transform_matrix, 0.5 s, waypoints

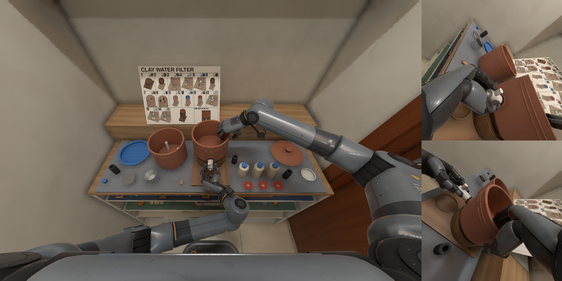R 587 -88 191, 26 0 -97, 0 100 0, 36, tips 17 20 123, 26 73 125, 6 74 124, -15 73 121. L 458 3 128, 100 0 0, 0 -94 34, 20, tips 17 -26 124, 25 -63 125, 6 -63 125, -14 -43 56. Base. Head 0 50. Camera 127 0 710, 64 0 -77, 0 -100 0
right matrix: -0.967 -0.002 0.256 0.587 -0.001 1.000 0.003 -0.088 -0.256 0.002 -0.967 0.191; gripper: 0.036; thumb: 0.017 0.020 0.123; index: 0.026 0.073 0.125; middle: 0.006 0.074 0.124; ring: -0.015 0.073 0.121
left matrix: 0.002 -0.001 1.000 0.458 0.342 -0.940 -0.001 0.003 0.940 0.342 -0.001 0.128; gripper: 0.020; thumb: 0.017 -0.026 0.124; index: 0.025 -0.063 0.125; middle: 0.006 -0.063 0.125; ring: -0.014 -0.043 0.056
base: 0.000 0.000 0.000
head: 0.000 0.873

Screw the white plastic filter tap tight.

right matrix: -0.967 -0.002 0.256 0.588 -0.001 1.000 0.002 -0.088 -0.256 0.002 -0.967 0.191; gripper: 0.037; thumb: 0.017 0.021 0.123
left matrix: 0.002 -0.001 1.000 0.458 0.341 -0.940 -0.002 0.004 0.940 0.341 -0.001 0.128; gripper: 0.056; thumb: 0.017 -0.007 0.124; index: 0.027 -0.084 0.125; middle: 0.006 -0.084 0.125; ring: -0.014 -0.042 0.062
head: 0.003 0.872
